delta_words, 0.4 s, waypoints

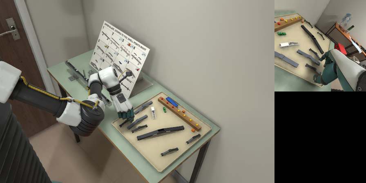R -57 860 745, 0 100 0, 62 0 -79, 36, tips 15 13 124, 15 84 125, 6 44 74, -10 40 66, -22 39 59. Base. Camera 916, 0 68 73, 100 0 0

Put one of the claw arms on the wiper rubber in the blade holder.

R left 1 down 23 tipaway 0 close 23t500515500i500480500m500500500r500500500l500500500 B500500500
